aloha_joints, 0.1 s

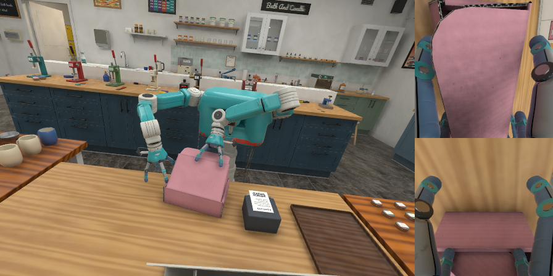R joints 79 51 -73 75 -79 76 82, 562 -232 880, 0 23 -97, -71 69 16, 126, tips 0 -70 124, 70 0 123, 0 70 123, -70 0 123. L joints 114 22 -99 97 -108 68 151, 493 -30 949, 59 0 -81, 58 70 41, 126, tips 0 73 123, 73 0 123, 0 -73 123, -73 0 123. Torso joints 394. Base. Camera 1190 99 1387, -89 -20 -41, -26 96 9
[1.994, 0.376, -1.733, 1.698, -1.887, 1.194, 2.643, 1.00, 0.000, 0.073, 0.123, 0.073, 0.000, 0.123, 0.000, -0.073, 0.123, -0.073, 0.000, 0.123, 1.371, 0.898, -1.281, 1.301, -1.387, 1.331, 1.428, 1.00, 0.000, -0.070, 0.124, 0.070, 0.000, 0.123, 0.000, 0.070, 0.123, -0.070, 0.000, 0.123, 0.394, 0.000, 0.000, 0.000]

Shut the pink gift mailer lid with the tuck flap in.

[2.001, 0.385, -1.712, 1.693, -1.833, 1.204, 2.604, 1.00, 0.000, 0.072, 0.124, 0.073, 0.000, 0.123, 0.000, -0.073, 0.123, -0.072, 0.000, 0.123, 1.372, 0.891, -1.289, 1.297, -1.395, 1.334, 1.431, 0.88, 0.000, -0.069, 0.124, 0.070, 0.000, 0.123, 0.000, 0.065, 0.124, -0.063, 0.000, 0.125, 0.394, 0.000, 0.000, 0.000]
